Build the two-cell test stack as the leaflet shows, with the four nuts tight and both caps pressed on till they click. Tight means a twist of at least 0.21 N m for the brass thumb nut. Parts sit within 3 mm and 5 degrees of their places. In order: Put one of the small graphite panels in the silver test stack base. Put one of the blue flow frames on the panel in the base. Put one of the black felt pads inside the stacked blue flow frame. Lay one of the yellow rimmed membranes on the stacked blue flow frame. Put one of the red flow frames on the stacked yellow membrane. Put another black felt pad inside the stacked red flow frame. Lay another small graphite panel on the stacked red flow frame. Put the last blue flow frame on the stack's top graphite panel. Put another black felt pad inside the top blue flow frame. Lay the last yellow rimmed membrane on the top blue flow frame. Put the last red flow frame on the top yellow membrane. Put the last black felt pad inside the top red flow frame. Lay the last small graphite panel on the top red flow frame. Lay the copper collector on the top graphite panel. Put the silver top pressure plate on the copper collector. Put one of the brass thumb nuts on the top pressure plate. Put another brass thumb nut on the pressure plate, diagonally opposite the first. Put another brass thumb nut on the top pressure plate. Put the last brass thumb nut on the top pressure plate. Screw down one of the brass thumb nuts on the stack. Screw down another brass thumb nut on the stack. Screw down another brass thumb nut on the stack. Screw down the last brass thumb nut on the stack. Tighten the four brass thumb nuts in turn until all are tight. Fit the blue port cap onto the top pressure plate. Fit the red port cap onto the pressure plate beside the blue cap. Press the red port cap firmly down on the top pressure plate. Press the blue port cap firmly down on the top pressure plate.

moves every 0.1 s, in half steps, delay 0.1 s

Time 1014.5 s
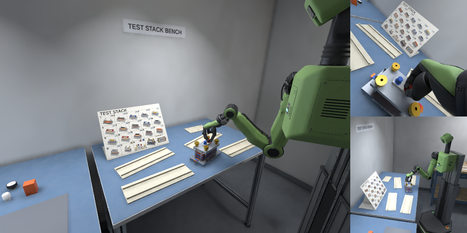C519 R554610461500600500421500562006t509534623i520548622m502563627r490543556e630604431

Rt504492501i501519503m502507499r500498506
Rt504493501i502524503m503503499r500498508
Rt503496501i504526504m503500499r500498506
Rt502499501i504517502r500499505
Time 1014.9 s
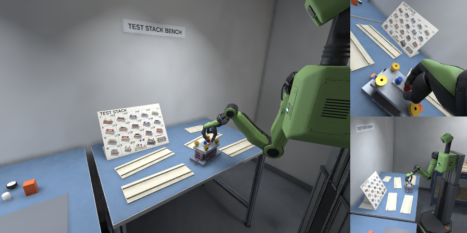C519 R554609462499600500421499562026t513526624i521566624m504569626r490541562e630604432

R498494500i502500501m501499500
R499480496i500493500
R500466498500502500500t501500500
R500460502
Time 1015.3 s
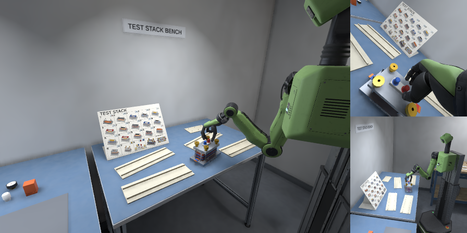C519 R554606462499600500421499562028t514526625i524570626m506568626r490540566e628604433

R500466502500502500500
hold
hold
hold
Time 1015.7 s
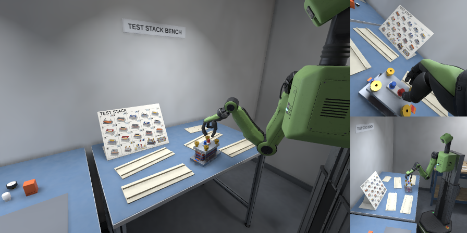C519 R554601463499600500422499563027t515526625i523568625m506568626r490540566e625603435

R500500500
Rt504502500i501504501m501501500
R500498500t528515497i502523500m501512503r500499507
Rt547534485i503550491m500544502r498508533
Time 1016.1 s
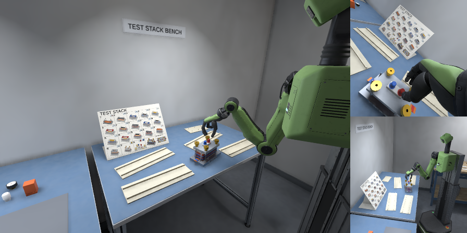C519 R554601463500600500422500563029t522529625i524575626m506570626r490540567e624603435

Rt547551468i502560479m499563492r495549553
Rt522559457i501548476m498569475r492593533
Rt496550460i500528480m498544475r493592503
Rt485529477r499556482
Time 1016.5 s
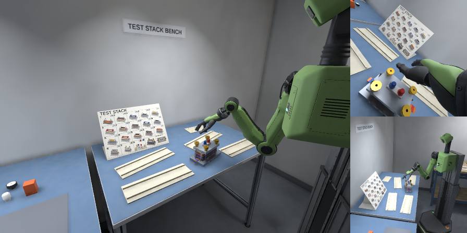C519 R554600463500600500422499563036t569592582i527638603m505648609r482621615e624603435

Rt490510494i499500500m499503496
Rt496494506i493477518m499479513r501495503
Rt495479513i490445529m499430515r502452517
Rt485465512i492420522m501401483r505411495
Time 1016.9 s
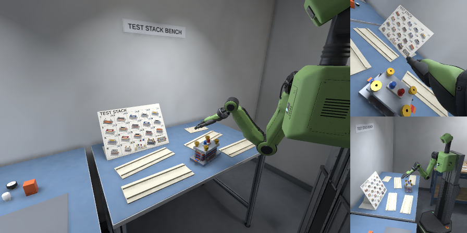C519 R554600463500600500422499563011t556596582i520620617m503623623r483625612e624603435

Rt472456503i497430508m503420455r506416463
Rt472461495i500460498m502463453r506451447
Rt480476494i501488498
Rt489487497i500498500m500499492
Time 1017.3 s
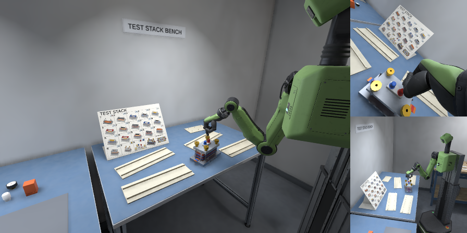C519 R554600463500600500422499563000t527549583i517553626m506544577r490541570e624603435

Rt495495498i500498500r500499496
R500504500t497498498
R502510501t499499498i500496499
R504516501500502498500
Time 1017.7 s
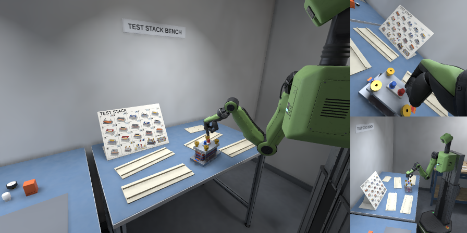C519 R554601463500600500422499563000t521545581i517551625m506544575r490540566e625603434

R504516501t500499500
R502512501
R502506501
hold
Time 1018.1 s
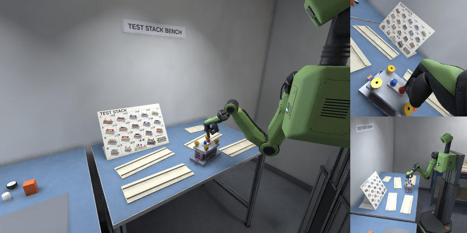C519 R555604463500600500423500563000t521544580i517548625m506544575r490540566e627603434

hold
hold
R498506499
R498512499
R498514500
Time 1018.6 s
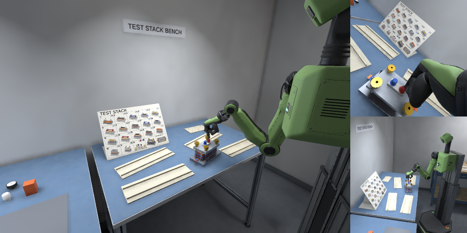C519 R555605463500600500422500563000t521544580i517548625m506544575r490540566e628604434

R498514500500500502500
R500518498500498500500
R501522498
R501526498
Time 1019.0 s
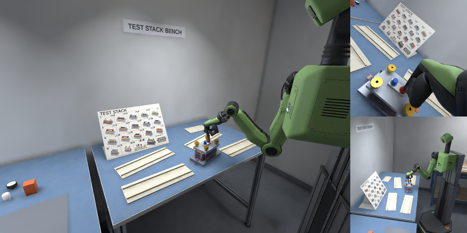C519 R554606463498600501422498562000t521544580i517546624m506544575r490540566e629604433

R502528500
Ri500503501
R501528498
Ri499504501
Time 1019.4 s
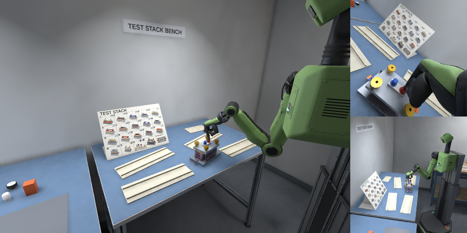C519 R554606463498600501422497562000t521544580i518546624m506544575r490540566e630604433

hold
Ri499503501
R503526497
R503522497
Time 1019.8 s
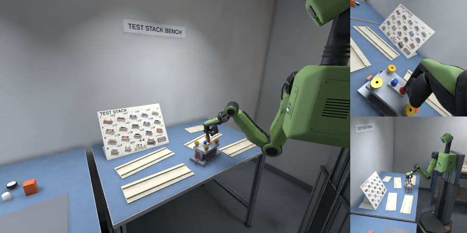C519 R554606463498600501422498562000t521544580i518546624m506544575r490540566e629604433

R502516500
R502510500i499504501
R502504500
R501498498
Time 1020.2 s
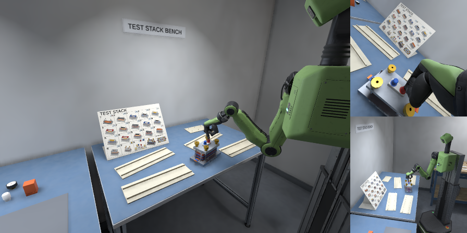C519 R554606463500600500422499563000t521544580i517547624m506544575r490540566e629604433

R497490497i499504501
R492484492500496500500
R484488485500490500500i501497499
R481496480500486500500
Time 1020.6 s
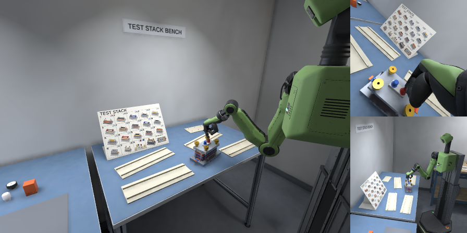C519 R553603461500600500420500560000t521544580i517550625m506544575r490540566e625604432

R479500480500486500500
R479502480500486500500i500497500
R484508485500490500500
R489516490500494500500i499500500
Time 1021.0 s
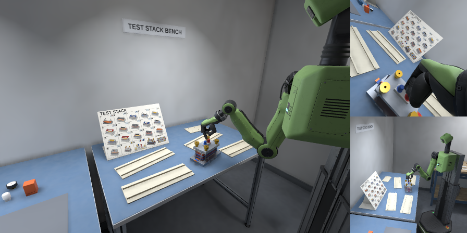C519 R549604458500600500414500552000t521544580i518546624m506544575r490540566e621604428

R495518495500496500500i500502500
R499516496i500502501
R500516498i500502501
R500522498
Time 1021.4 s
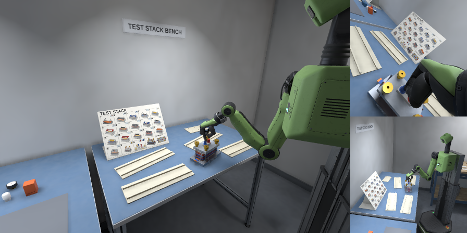C519 R548606457499600501414499550000t521544580i518545624m506544575r490540566e622604426

R501526498i499503501
R501526498
hold
Ri499505502
Ri499506502
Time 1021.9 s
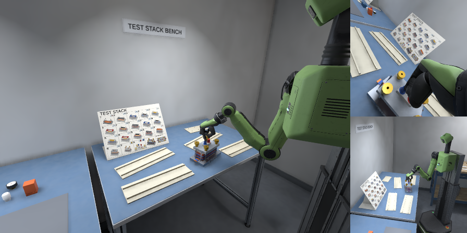C519 R548606457498600501414498550000t521544580i518544623m506544575r490540566e623604426

R503528497i499507502
hold
R501526498i499506502
R501520498i498510503
R501512498
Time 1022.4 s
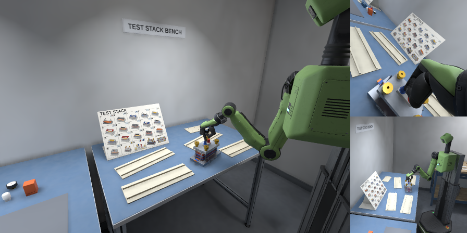C519 R548606457498600501414498550000t521543580i518545623m506544575r490540566e623604426

R500498498i499508502
R500484500i499508502
R498470500
R500464500500502500500i500501500
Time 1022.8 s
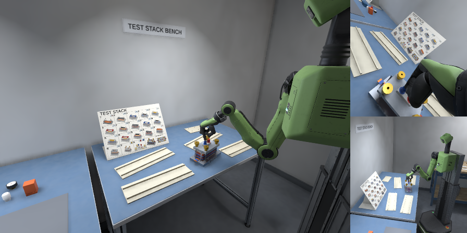C519 R548603457500600500414500550000t521544580i517549625m506544575r490540566e620604427

R502472500i500499500
R500480500i500501500
Ri500501500
hold
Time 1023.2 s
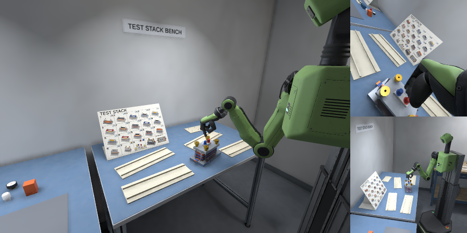C519 R548598457500600500414500551000t521544580i517548624m506544575r490540566e616603429

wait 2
R492504500500498500500
R481508498500494500500
R469512499500492500500
R461518499500490500500
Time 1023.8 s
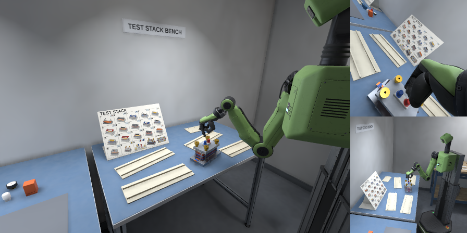C519 R545599457500600500413500548000t521544580i517548624m506544575r490540566e614602428

R463522499500490500500
R469526499500492500500
R484528500
R494528499
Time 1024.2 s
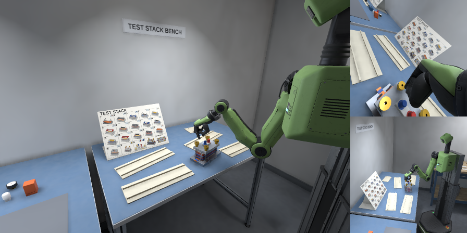C519 R538604457501600500410501543000t521544580i517548624m506544575r490540566e612602426

R500524500
R502516500
R502518500i499504501
R502522500
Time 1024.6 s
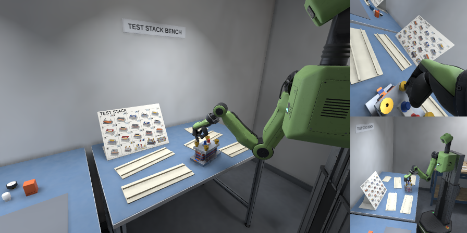C519 R537607457499600500410499543000t521544580i518547624m506544575r490540566e614603425

R503524497
R503526497i499506503
Ri500502501
Ri499506502
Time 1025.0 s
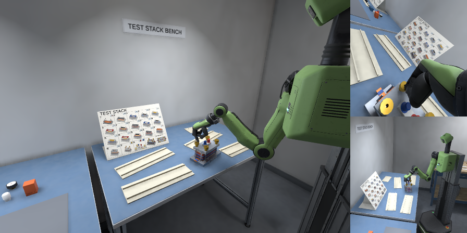C519 R537607457498600501410498543000t521544580i518546623m506544575r490540566e614603425

Ri499504501
Ri499506502
Ri499503501
R505520497i499507503
R503512497i500501501
R504496499i499504502
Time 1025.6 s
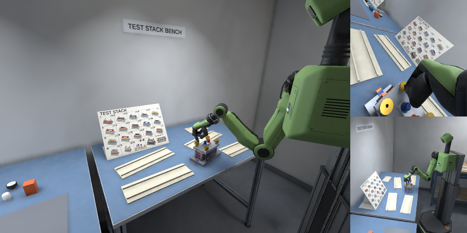C519 R537607457499600501410499543000t521544580i517547624m506544575r490540566e614603425

R504478499i500501500
R505452497i500497499
R511436495i500498500
R513434493i500498500
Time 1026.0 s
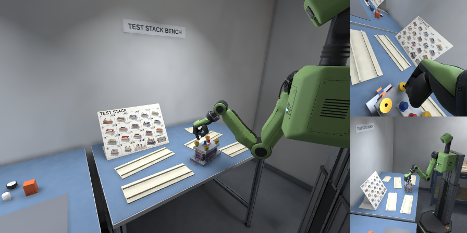C519 R538601456500600500410500543000t521544580i517547624m506544575r490540566e609601427

R513438493500500500500i500501500
R509452496500500502500
R505470497
R503486497500500502500i500499500
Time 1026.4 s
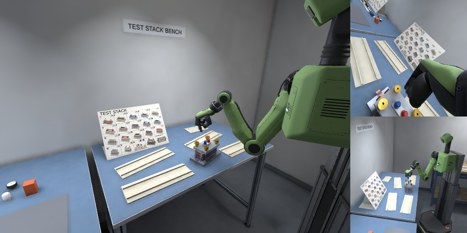C519 R541589455499600501410499543000t521544580i517547624m506544575r490540566e603599430

hold
R500500500i500499500
Ri500501500
hold
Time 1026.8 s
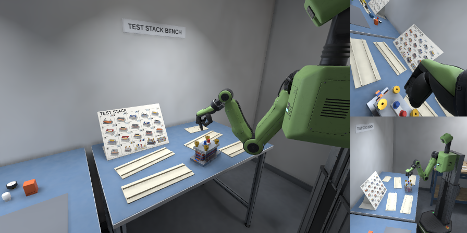C519 R541588455498600501410498543000t521544580i517547624m506544575r490540566e603599430

hold
hold
R500500502i500502501
hold
hold
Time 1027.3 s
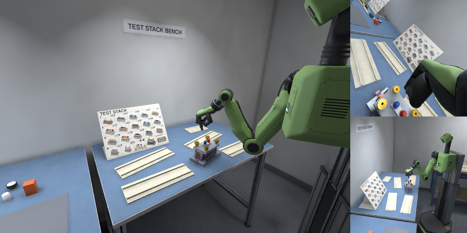C519 R541588455498600501410498543000t521544580i518546624m506544575r490540566e603599430

hold
Rt500501502i499504501
Rt499498517i498518504m500501511r500499505
Rt497481538i500538504m499509532r499502526
Rt495458541i501551500m498538547r498529551
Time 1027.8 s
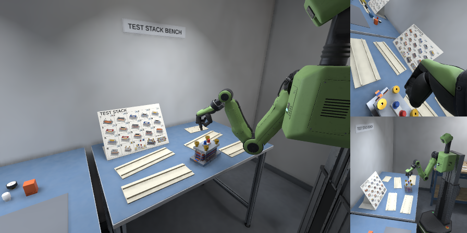C519 R541588455498600501410498543000t521544590i516556627m506543581r490539569e603599430

Rt495448525i504538497m498559538r498557550
Rt497462507i504525495m499553518r499559529
Rt499479498i503512497m500528503r499542506
Rm500511500r500517498
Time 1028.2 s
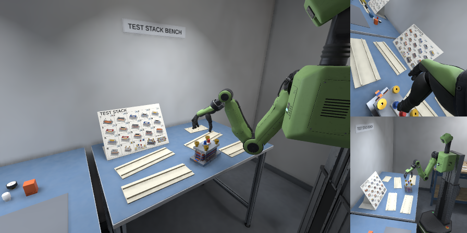C519 R541588455498600501410498543092t515493624i520599626m504601625r488594624e603599430

Rr500508498
Rm500502500r500504499
hold
Rr500501500
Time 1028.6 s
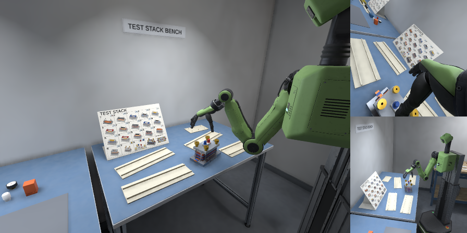C519 R541588455498600501410498543096t515488623i521605624m504606626r488607621e603599430

hold
hold
hold
hold
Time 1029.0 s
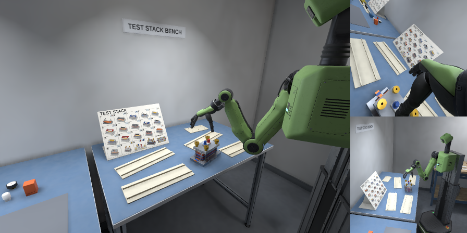C519 R541588455498600501410498543096t515488623i521605624m504606625r488607621e603599430

hold
hold
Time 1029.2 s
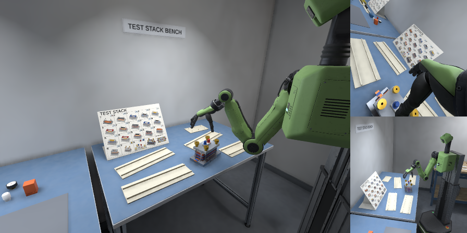C519 R541588455498600501410498543096t515488623i521605624m504606625r488607621e603599430

hold
hold
hold
hold
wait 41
done
